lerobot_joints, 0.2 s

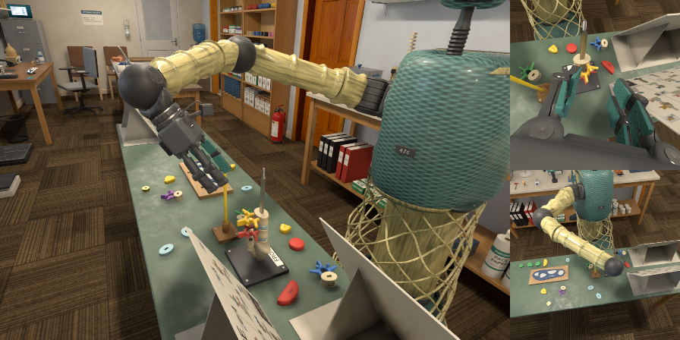R joints 109 33 69 72 144 95 -104, 807 -130 1024, -46 38 -80, 64 77 -1, 51. Torso joints 557. Base. Camera 1103 365 1316, -57 -70 -44, -78 62 3
{"j1.pos": 108.8, "j2.pos": 32.5, "j3.pos": 69.1, "j4.pos": 72.4, "j5.pos": 143.8, "j6.pos": 94.7, "j7.pos": -103.6, "grip.pos": 45, "t1.pos": 556.7, "forward.pos": 0.0, "left.pos": 0.0, "turn_left.pos": 0.0}

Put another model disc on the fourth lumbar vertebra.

{"j1.pos": 109.6, "j2.pos": 36.2, "j3.pos": 67.6, "j4.pos": 74.0, "j5.pos": 143.3, "j6.pos": 87.3, "j7.pos": -95.1, "grip.pos": 45, "t1.pos": 556.6, "forward.pos": 0.0, "left.pos": 0.0, "turn_left.pos": 0.0}
